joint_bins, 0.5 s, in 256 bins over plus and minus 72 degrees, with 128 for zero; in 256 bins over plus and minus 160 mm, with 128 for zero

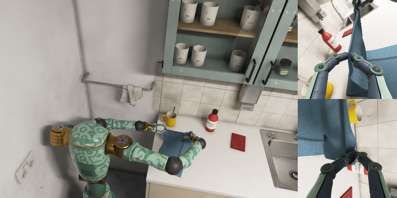R joints 92 109 -100 81 148 -48 -61, 315 -525 194, 80 28 -53, 56 -4 83, 0, tips 0 7 93, 0 9 98. L joints 66 -22 -88 58 47 -5 69, 350 -371 179, 20 -97 -14, -79 -7 -60, 0, tips 0 6 97, 0 -3 95. Torso joints 478. Camera -732 -383 1307, 77 9 -64, 16 -99 5

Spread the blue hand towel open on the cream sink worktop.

130 131 125 130 130 132 122 1 128 128 128 128 128 128 129 128 124 128 110 131 144 1 128 128 127 128 128 128 128
